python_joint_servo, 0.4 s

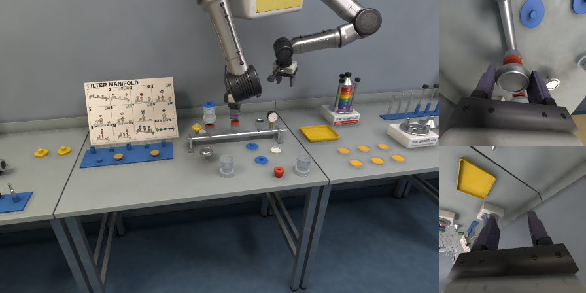R joints -57 23 -38 136 -42 -92 123, -10 -209 280, 9 -41 -91, 98 21 0, 53. L joints -31 2 -42 106 -19 -81 76, 101 12 155, 0 0 -100, -58 82 0, 57. Torso joints 683. Base. Camera -734 921 732, 61 -59 -52, -70 -71 -1
right.servo_j([-1.002, 0.399, -0.666, 2.365, -0.740, -1.605, 2.154])
right.gripper.move(0.053)
left.servo_j([-0.540, 0.035, -0.724, 1.850, -0.330, -1.416, 1.329])
left.gripper.move(0.057)
torso.move(0.683)
base.move(0.000, 0.000, 0.000)

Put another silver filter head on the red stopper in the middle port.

left.servo_j([-0.536, 0.035, -0.720, 1.830, -0.325, -1.398, 1.331])
left.gripper.move(0.047)
